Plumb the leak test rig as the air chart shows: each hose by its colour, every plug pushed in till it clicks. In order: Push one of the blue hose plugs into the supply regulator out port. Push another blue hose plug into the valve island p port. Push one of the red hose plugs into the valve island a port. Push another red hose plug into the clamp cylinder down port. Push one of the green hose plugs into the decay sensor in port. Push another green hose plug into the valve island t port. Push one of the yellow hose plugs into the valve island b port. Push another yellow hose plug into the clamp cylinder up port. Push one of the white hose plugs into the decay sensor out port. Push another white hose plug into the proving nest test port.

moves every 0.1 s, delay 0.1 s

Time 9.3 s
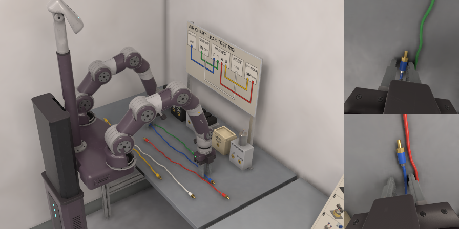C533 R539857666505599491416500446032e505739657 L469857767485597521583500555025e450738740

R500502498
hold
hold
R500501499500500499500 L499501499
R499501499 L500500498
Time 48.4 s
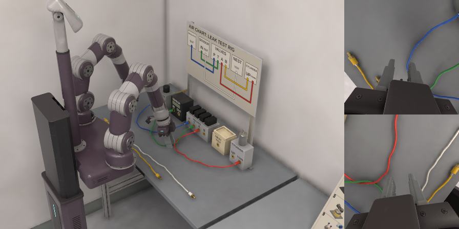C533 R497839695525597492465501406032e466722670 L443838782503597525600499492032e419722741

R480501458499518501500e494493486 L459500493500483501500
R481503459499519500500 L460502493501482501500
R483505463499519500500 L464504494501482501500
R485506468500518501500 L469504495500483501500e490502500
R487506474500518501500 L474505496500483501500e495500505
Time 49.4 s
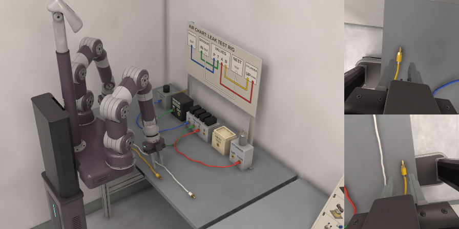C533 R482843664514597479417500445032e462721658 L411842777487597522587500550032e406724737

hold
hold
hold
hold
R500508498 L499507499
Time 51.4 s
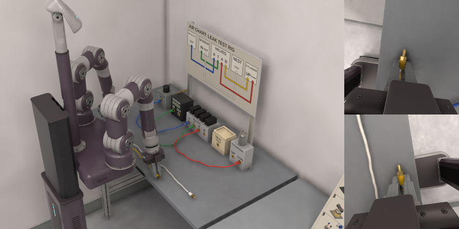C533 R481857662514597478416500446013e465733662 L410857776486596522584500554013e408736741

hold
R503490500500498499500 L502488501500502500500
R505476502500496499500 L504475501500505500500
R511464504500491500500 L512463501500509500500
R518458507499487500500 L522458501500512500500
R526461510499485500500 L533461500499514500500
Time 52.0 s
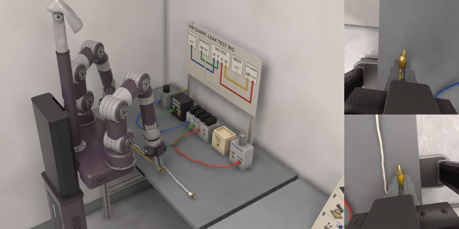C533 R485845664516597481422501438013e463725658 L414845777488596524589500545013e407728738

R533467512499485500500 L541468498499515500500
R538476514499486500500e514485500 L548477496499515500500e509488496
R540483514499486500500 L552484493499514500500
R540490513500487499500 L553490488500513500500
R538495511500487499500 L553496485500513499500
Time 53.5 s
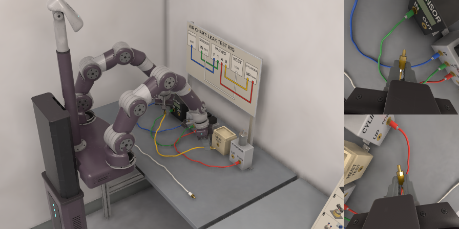C533 R542831682524597494480499402013e489722659 L492831758504596526598501478013e443726726

R525499500501486499500 L545499469499514499500
R521498497500486499500 L542499465499515499500
R516498494500485499500 L538499461500516499500
R512499492500483500500 L533500458500517499500
R507503490500483500500 L527503461499517499500
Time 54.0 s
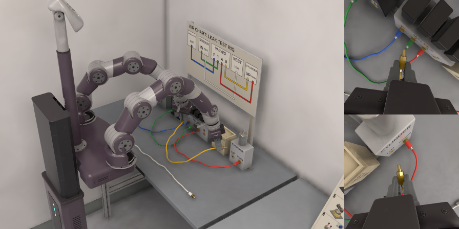C533 R556831681525597503511500401013e496726657 L517831738512596524587502451013e454734718

R505508491499482500500 L523507466499518499500
R503515495499482500500 L517514475499519499500
R502521497500482500500 L512521483499518499500
R501526500500483499500 L506528491499517500500
R501529502500484499500 L504530498500516500500
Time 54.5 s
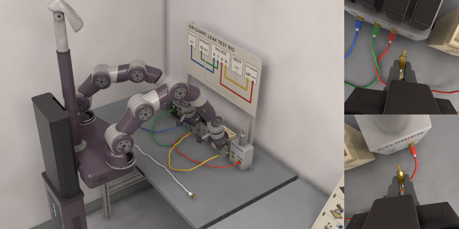C533 R559839678523597511543500410013e502730653 L527839724519597518566501425013e460741711

R504524505500489500500 L506525504500511499500
R508516507500495500500 L508517506500506499500
R506507505 L505508505
R501501502 L501502502
hold
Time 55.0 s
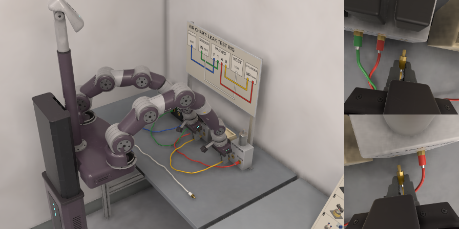C533 R562849680521597514555500416013e508740655 L531849726521597515555501416013e464750713

hold
hold
hold
R499499501 L498499501
R498499502 L498499502
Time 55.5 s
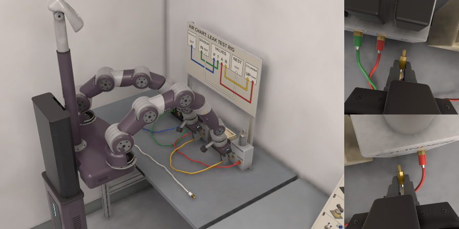C533 R562849680521597514555500416013e508740655 L531849726522597515555501416013e464750713

hold
hold
hold
R503499503500499500500 L502499504
R507499506 L505499508499500500500
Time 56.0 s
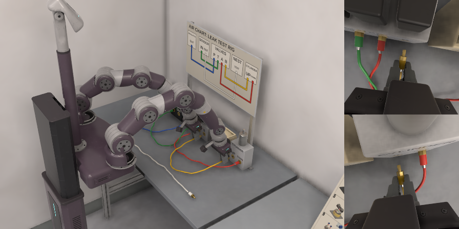C533 R562849680521597514555500417013e508740655 L531849726522597515555501416013e464750714

R509499507 L506499508
R508499506 L506499507
R506498505 L506498506
R505498505 L505498505
L505499504
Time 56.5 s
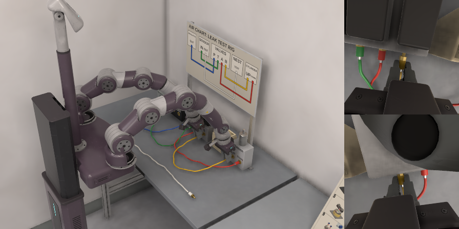C533 R567849683520597514555500417013e509743656 L534849730521597514555500417013e465753716

hold
R502498503501500499500
hold
hold
R505498504 L504499504
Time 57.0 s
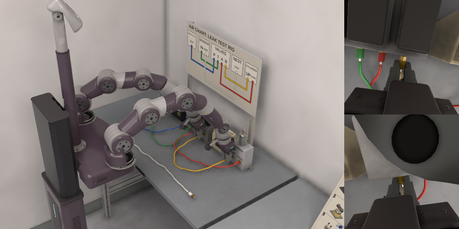C533 R567849684520597514555500417013e510744657 L535849730521597514555500417013e466754716

R507498506 L507499506
R508497507 L508499506
R509497508 L509498507
R511497509 L511498508
R512497509 L512498509
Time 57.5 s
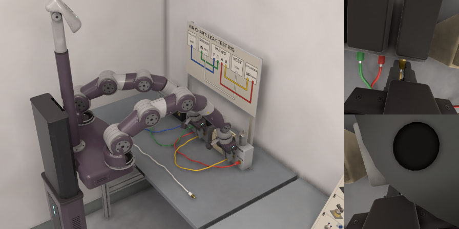C533 R568849684519597513555500417013e511746657 L536849731519597513555500416013e467757717

hold
hold
R504497504 L504498503
R499498501501500497519 L500499500501499497519
L499498500
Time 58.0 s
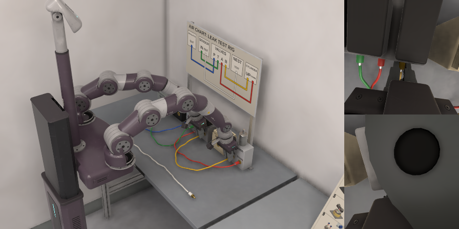C533 R569849685520597513555500417014e511746658 L537849732520597513555500417014e467758717

R498498500
hold
R497495498 L497495498
R497484498 L496485499
R495473497500501500500 L494474499500499500500
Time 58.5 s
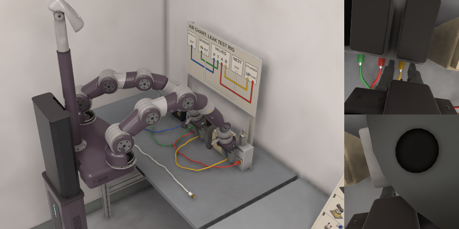C533 R569848685521597514555500417032e510744657 L537848732521597514556500417032e466755717

R489474493500507500500 L484474500500493500500
R485481487500514500500 L474481502500486500500
R483490484500517500500 L468490505500483500500
R483496483500517500500 L465497507500482501500
R482499481500517500500 L461500510500481501500
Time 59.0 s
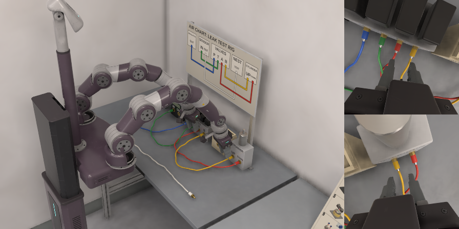C533 R563838679524597510537500407032e504733654 L526838733519597518571499430032e460742716

R480499479500518500500 L456500512500481501500
R477500477500518501500 L451500513500481501500
R476499475500517501500 L448500514500481501500
R476499475500517500500 L447500515500482500500
R476499475500518500500 L447500515500482500500
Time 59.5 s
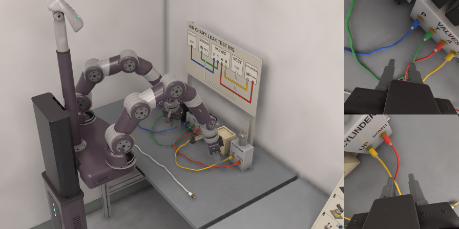C533 R551838666526597502505501400032e498726651 L501838740511597523591500459032e450732718

R476500475499518500500 L447500514500481501500
R476500474499518500500 L447500514500481501500
R476499474500518500500 L447500514500481501500
R476499474500518500500 L447500514500481501500
R476500475500517500500 L447500514500481501500
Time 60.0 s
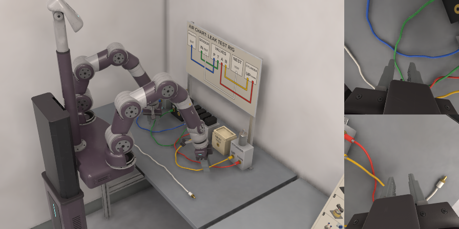C533 R538838653525597493471501404032e491723645 L473838748503597525600499492032e436725721

R476500475500518501500 L447500514500481501500
R476500475499518501500 L448501514500481501500
R477502477499517500500 L451502513500481501500
R480504479500517500500 L456504511500481501500
R482505481500518500500 L461505509501482501500e490500507
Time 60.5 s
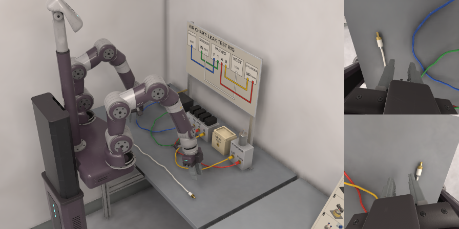C533 R527839641522597486444501417032e482722640 L449839754495597524597499524032e423721725

R485505485500517500500 L468506507501482501500
R489505488500516500500 L475506506500483501500
R491504491499513500500 L481504505500486501500
R493503494499510500500 L486503503500489501500
R496501497
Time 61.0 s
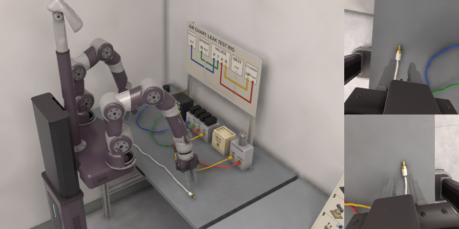C533 R519842633516597480421501439032e478725637 L433842758486597521584500554032e419722729

R499500498500502500500 L497500500501498500500
L499499500
R499499500
hold
hold
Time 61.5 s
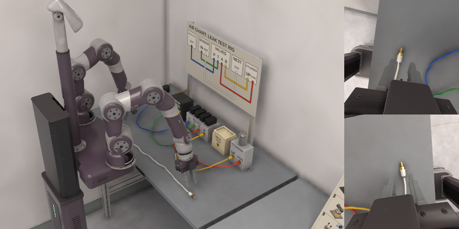C533 R519842632516596479419501442032e478725637 L432842759485597521582500557032e418723729

R499508499 L498508499
R499517499500500501500 L497517498
R499521499 L497522498
R499521499500501500500 L498522498
R499519500 L498520499
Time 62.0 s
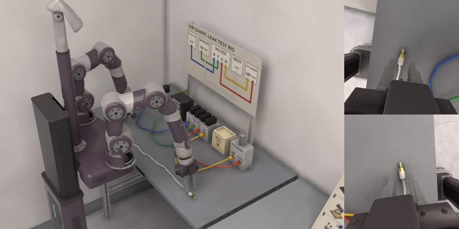C533 R518850632514597479418499442032e481730638 L431850758485597521582500557032e420728730

R499515500 L499516499
R498511500 L500511500
R499507500 L500507500
L499503499
hold
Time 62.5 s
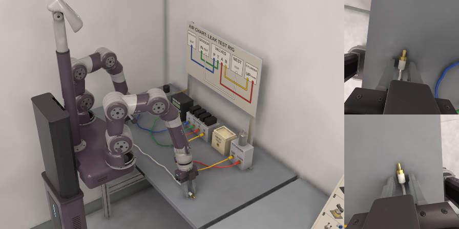C533 R518857632514597479418500443032e483737638 L431856758485597521582500557032e422735732

hold
R500500499500500500468 L499501500500500500468
hold
hold
hold
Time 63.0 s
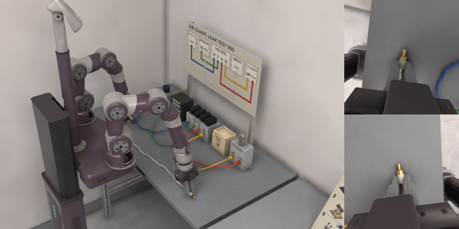C533 R518857632514597479418500443014e483737638 L431857758485597521582500557013e422735732

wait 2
R500487501500498500500 L500488501500502500500
R502473503500496500500 L503474503500505500500
R507462508500491500500 L509462506500509500500
R512457514500486500500 L516457508500514500500
R518459523500483500500 L526459512500517501500
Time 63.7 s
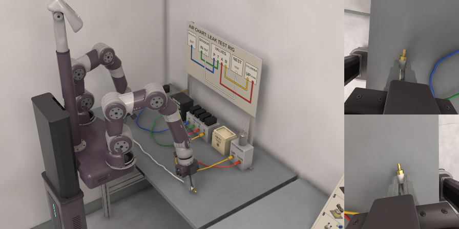C533 R520847634516597480423500437013e480729638 L433847759487597522586500550013e420727730

R522466531500482501500 L534466516500518501500
R525477539500482501500e502490507 L542476518500519500500e516487508
R525486545501482500500e500502507 L546486518500519500500e521496510
R524493549501481500500 L547493517500519500500
R523497550500481500500 L547497516500519499500
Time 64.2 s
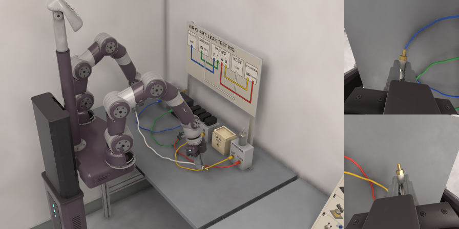C533 R532831651521597486447500415013e480721643 L453831767495597525598501519013e425717731

R522498550501481500500 L548498516500519499500
R522499550501481499500 L548499515500519499500
R520499548501482499500 L545499513500519499500
R516498546501482500500 L542499511500519499500
R509498542501481500500 L536498506501519499500
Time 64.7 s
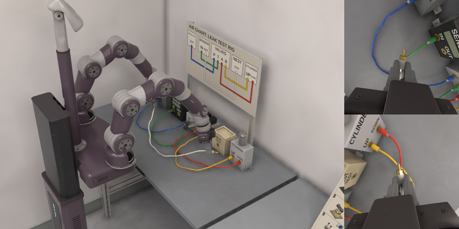C533 R545831678524597494479499402013e487727655 L479831775503597525599501483013e437723736

R503498538501481499500 L528498501501519499500
R496498531501481500500 L519498496500519499500
R490499525501481500500 L512499492500519499500
R489502520501482500500 L509502492500518500500
R490507515501482500500 L506507492500518500500
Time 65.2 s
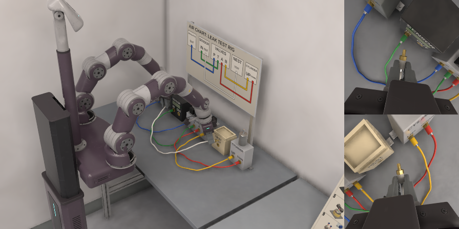C533 R546831696525597503514500401013e489730662 L493831776513597522586500450013e442726737

R492515511501481500500 L504515494500519500500
R494521508500482500500 L502522495500519500500
R498527505500483500500 L502526497500517500500
R500530504500484500500 L503529500500516500500
R505525505501489500500 L506525504500511499500
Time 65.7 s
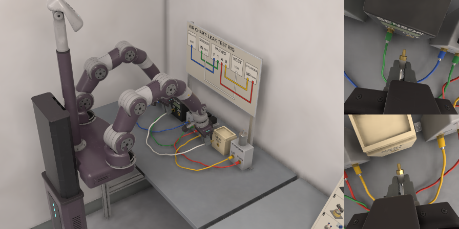C533 R543841703522597511547500412013e491735666 L495841773519597516564500423013e446732740

R509517506501495500500 L509517506500505499500
R506508504 L506508504
hold
hold
hold
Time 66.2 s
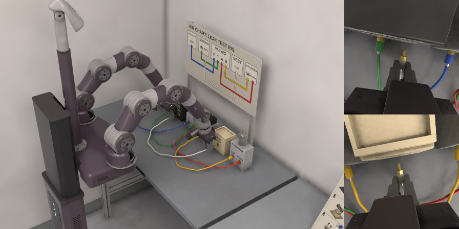C533 R546849705520597514556501417013e496742668 L499849775521597514556500417013e449739743

hold
hold
R500499499 L500499499
R500499499 L500499498
hold
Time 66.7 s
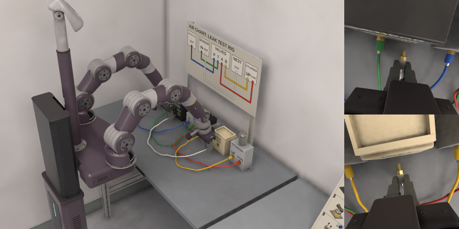C533 R546849705520597514556501417013e496742668 L499849775521597514556500417013e449739743

hold
hold
R504499500 L502499504500501500500
R508499502499501499500 L506499507
R509499503 L507499507
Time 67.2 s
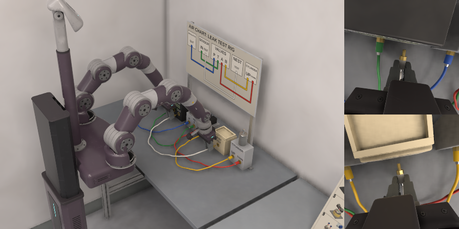C533 R547849705520597514556501417013e496742668 L499849775521597514555500417013e449739744

R507499504 L507499506
R506499504 L507498504
R506498504 L506498503
R505499503 L505499503
hold
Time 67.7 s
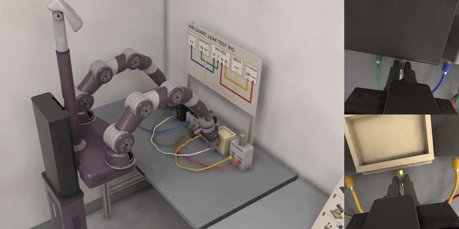C533 R550849707520597513555499417013e498745669 L503849778520597513555500417013e451742745

L503499502
hold
L503499502
R506498503 L506498504
R509498505 L508498506
R509497506 L509498506
R511497507 L510497507
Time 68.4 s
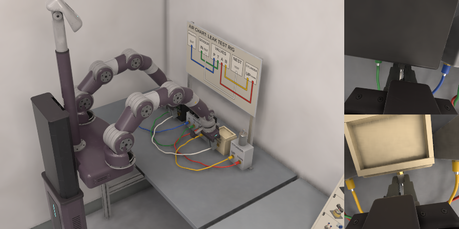C533 R551849707520597513555500417013e499747669 L504849779520597513555500416013e451744745

R512497508 L512497508
R513497508 L513497509
R510498506
hold
hold
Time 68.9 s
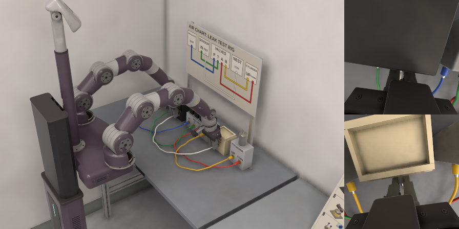C533 R552849708519597512555499417013e500748670 L505849779518598512555500416013e452745746

R505498503 L505498503
R501498500502500497519 L501498501502500497519
R500498499 L500498500
hold
hold
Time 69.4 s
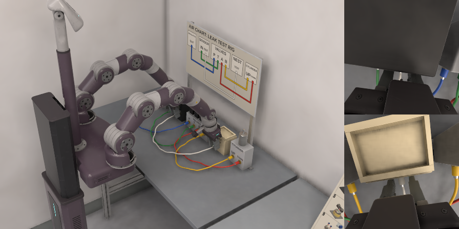C533 R553849709521597513555499417032e499747670 L506849780520597513555500416032e452744746

R497496498 L497496498
R497487499 L497488498
R496477498 L496477498
R490469493 L491468493
R483465488500500500540 L483465488500500500540
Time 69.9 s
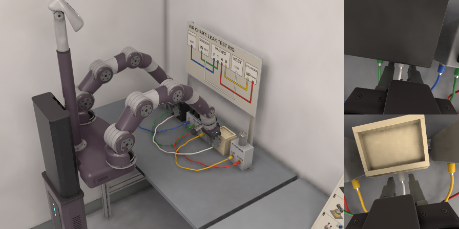C533 R552844708521597513555499417032e497742668 L505844779521597514555500416032e450739744

R478463485500500501540 L478463485500500500540
R476464484500500501540 L476464484500500501540
R477468484500500500514 L477469484499500501512
R479473486 L480473486
R483480489499500501500 L484479489
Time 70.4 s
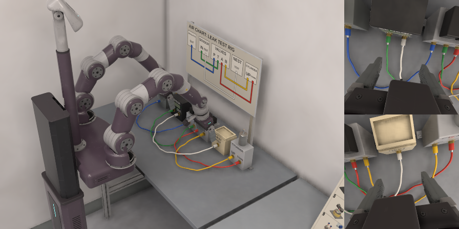C533 R541825701522596514555500417085e486725660 L494825772521597514555500416084e438722737

R488486491 L488485492
R493492495 L493492495
hold
hold
hold
